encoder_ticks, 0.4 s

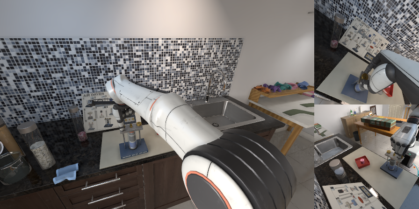R joints -20 2 94 -30 57 11, 631 191 195, 0 1 -100, 100 2 0, 11, tips 22 44 176, 22 88 178, 9 63 91, -14 58 81, -30 58 73. Torso joints 430. Camera 31 136 618, 86 -20 -46, -23 -97 0
1816,2075,3120,1711,2694,2168,11,22,44,176,22,88,178,9,63,91,-14,58,81,-30,58,73,430

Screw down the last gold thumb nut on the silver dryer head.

1724,2150,3030,1398,2964,2565,0,23,59,172,25,71,173,9,64,89,-15,60,80,-30,59,72,430
